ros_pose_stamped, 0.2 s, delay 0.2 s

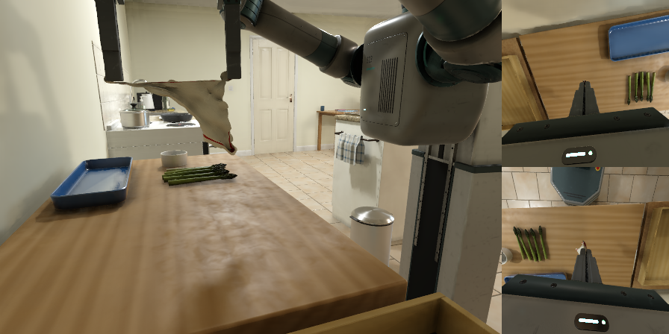R 509 179 271, 0 0 -100, -2 100 0, 2. L 705 218 269, 0 0 -100, 20 -98 0, 2. Base. Camera 539 742 235, -10 -96 -24, -99 11 -2
right_pose: {position: {x: 0.5090, y: 0.1789, z: 0.2715}, orientation: {x: 0.011, y: -1.000, z: 0.002, w: 0.001}}
right_gripper: {position: 0.0020}
left_pose: {position: {x: 0.7047, y: 0.2181, z: 0.2689}, orientation: {x: 0.995, y: 0.099, z: 0.001, w: 0.001}}
left_gripper: {position: 0.0017}
base: {forward: 0.0000, left: 0.0000, turn_left: 0.000}

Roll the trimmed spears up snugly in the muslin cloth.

right_pose: {position: {x: 0.5089, y: 0.1790, z: 0.2713}, orientation: {x: 0.012, y: -1.000, z: 0.002, w: 0.001}}
right_gripper: {position: 0.0032}
left_pose: {position: {x: 0.7054, y: 0.2177, z: 0.2688}, orientation: {x: 0.995, y: 0.099, z: 0.001, w: 0.001}}
left_gripper: {position: 0.0000}
base: {forward: 0.0000, left: 0.0001, turn_left: 0.000}
